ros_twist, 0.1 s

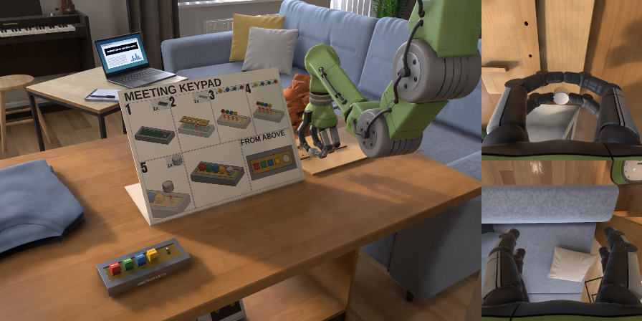R 388 -734 207, 0 0 -100, 0 100 0, 126, tips 18 -74 147, 18 74 147, -18 74 147, -18 -74 147. L 446 81 39, 0 -5 -100, -100 0 0, 0, tips 18 8 130, 18 -4 130, -18 -18 130, -18 18 130. Base. Camera -363 841 574, 75 -48 -46, -53 -85 1

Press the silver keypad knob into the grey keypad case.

right_twist: {linear: {x: 0.000, y: 0.000, z: 0.000}, angular: {x: 0.00, y: 0.00, z: 0.00}}
right_gripper: {position: 0.126}
right_thumb: {thumb_x: 0.000, thumb_y: 0.000, thumb_z: 0.000}
right_index: {index_x: 0.000, index_y: 0.000, index_z: 0.000}
right_middle: {middle_x: 0.000, middle_y: 0.000, middle_z: 0.000}
right_ring: {ring_x: 0.000, ring_y: 0.000, ring_z: 0.000}
left_twist: {linear: {x: -0.138, y: 0.026, z: 0.115}, angular: {x: 0.00, y: 0.00, z: 0.00}}
left_gripper: {position: 0.000}
left_thumb: {thumb_x: 0.000, thumb_y: 0.000, thumb_z: 0.000}
left_index: {index_x: 0.000, index_y: 0.000, index_z: 0.000}
left_middle: {middle_x: 0.000, middle_y: 0.000, middle_z: 0.000}
left_ring: {ring_x: 0.000, ring_y: 0.000, ring_z: 0.000}
cmd_vel: {linear: {x: 0.000, y: 0.000}, angular: {z: 0.00}}
